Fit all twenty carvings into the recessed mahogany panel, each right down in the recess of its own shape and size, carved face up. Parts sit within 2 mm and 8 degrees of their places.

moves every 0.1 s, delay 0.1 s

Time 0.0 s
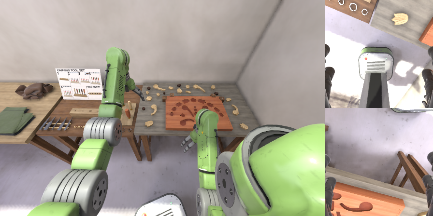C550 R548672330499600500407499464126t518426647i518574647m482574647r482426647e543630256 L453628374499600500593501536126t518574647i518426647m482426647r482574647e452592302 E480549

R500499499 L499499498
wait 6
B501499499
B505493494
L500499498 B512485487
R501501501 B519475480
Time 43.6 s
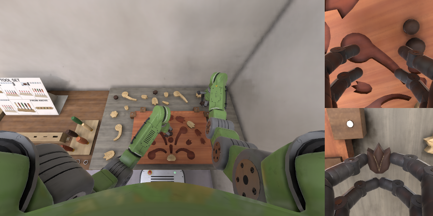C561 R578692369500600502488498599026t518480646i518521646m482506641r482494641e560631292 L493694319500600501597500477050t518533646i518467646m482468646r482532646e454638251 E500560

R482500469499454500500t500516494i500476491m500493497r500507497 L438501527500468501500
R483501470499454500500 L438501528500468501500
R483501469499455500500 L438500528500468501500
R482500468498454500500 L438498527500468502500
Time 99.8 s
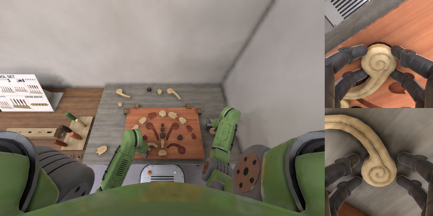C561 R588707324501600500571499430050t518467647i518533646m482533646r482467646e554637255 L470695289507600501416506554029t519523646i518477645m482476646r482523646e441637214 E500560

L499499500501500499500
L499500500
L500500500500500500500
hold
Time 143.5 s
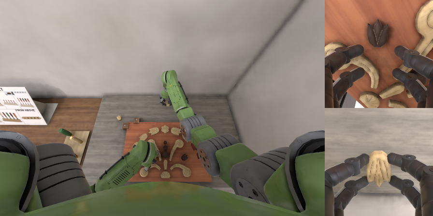C561 R510690371499600500400499493021t518481645i518518645m482522646r482478646e537626296 L484691273499600500555501584040t518528646i518472647m482472647r482528647e429633221 E500560

R497500501 B479466500
B487479500
hold
hold
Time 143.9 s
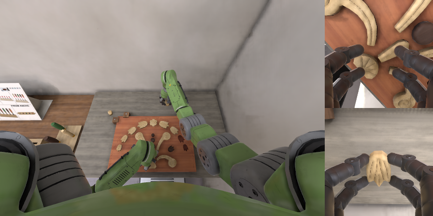C561 R507689373498600501400498493021t518481645i518518645m482522646r482478646e530625301 L481691275498600500555501584040t518528646i518472647m482472647r482528647e423633223 E500560

hold
hold
hold
hold
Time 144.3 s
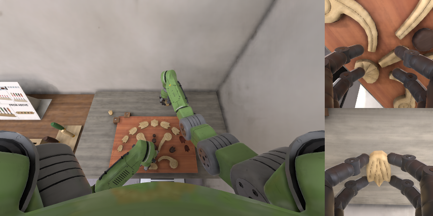C561 R510690372499600500400499493021t518481645i518518645m482522646r482478646e535625297 L484692274500600499555501584040t518528646i518472647m482472647r482528647e427633221 E500560

hold
hold
hold
R499500498500497500500i500482493m500476490r500525489 L497500502500498500500
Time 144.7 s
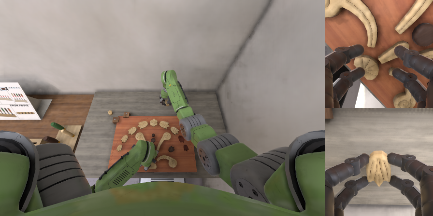C561 R509690372499600500400499493021t518481645i518518645m482522646r482478646e533625299 L483691274499600500555501584040t518528646i518472647m482472647r482528647e425633222 E500560

R502499494500493500500 L495500505500495500500
R505499487500483500500 L489499511500489500500
R507498482500473500500 L482499519500482500500
R509500476500465500500 L476499526500476500500
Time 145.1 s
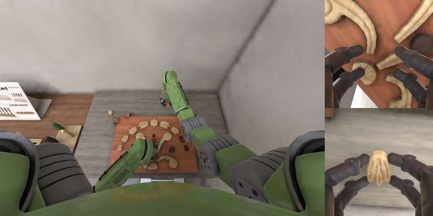C561 R510690368499600500403499476021t518481645i518518645m482522646r482478646e535629294 L480691278500600499545501589040t518528646i518472647m482472647r482528647e431633218 E500560

R510500474500460500500 L470499533501471501500
R510501472500457500500 L464499539501466501500
R510500473500456500500 L459500542500463501500
R510500472499457500500 L457499544500461501500
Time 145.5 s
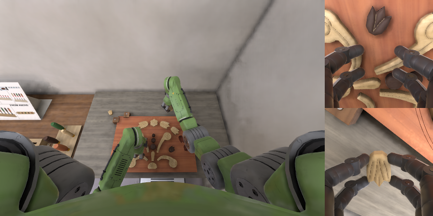C561 R514690358499600500432499426021t518481645i518518645m482522646r482478646e539634283 L465691293501600499502501600040t518528646i518472647m482472647r482528647e446636220 E500560

R509499472499457499500 L457499545500459501500
R508499472500457499500 L457499546501458501500
R508499472500457500500 L455499546501457501500
R508500472499457500500 L454499547500457501500
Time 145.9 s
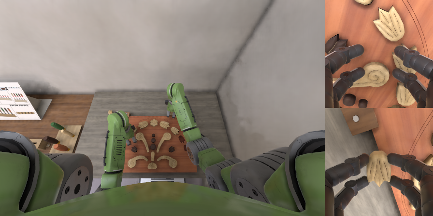C561 R517690347499600500488500401021t518481645i518518645m482522646r482478646e542637272 L447691311502600499446502584040t518528646i518472647m482472647r482528647e453640237 E500560

R508500472499457500500 L454499548500457501500
R508501472500456499500 L455499549500457501500
R509501473500457499500 L457499548500457501500
R509501473499457500500 L457499547500457501500
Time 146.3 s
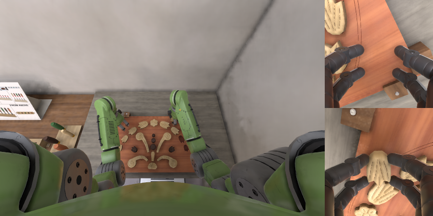C561 R521690335500600500549500413021t518481645i518518645m482522646r482478646e546638261 L427692331503600499407503537040t518528646i518472647m482472647r482528647e447640261 E500560

R509500473499457500500 L456501547501458502500
R510500473498457499500 L457505547501459502500
R511499473496457499500 L460510545501461501500
R510500473495457499500 L467512538501467501500
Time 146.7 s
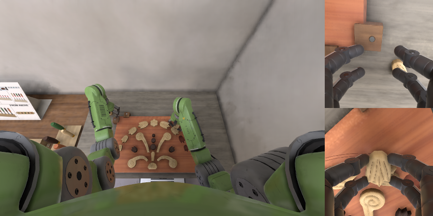C561 R525690324502600498591498458021t518481645i518518645m482522646r482478646e549637251 L409694350502600499403502478040t518528646i518472647m482472647r482528647e437634282 E500560

R510500473494457499500 L475512529501475501500
R510501474494458500500 L485508517502484501500
R510502475493461501500 L493504507502492500500
R509503478494467501500 L499501501501497500500
